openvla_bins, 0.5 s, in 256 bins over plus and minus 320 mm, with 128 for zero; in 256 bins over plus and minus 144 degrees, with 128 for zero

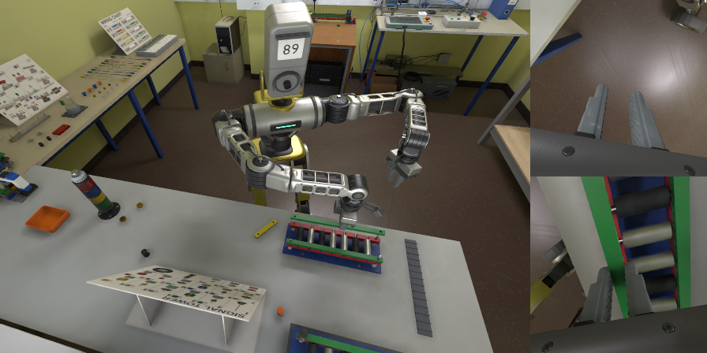R 276 169 879, 4 66 75, -24 73 -64, 15. L 495 18 951, 3 67 74, -32 -70 64, 24. Base. Camera 1665, -4 -67 -74

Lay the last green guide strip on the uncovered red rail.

128 130 130 128 128 128 0 128 128 128 128 128 128 57 128 128 128
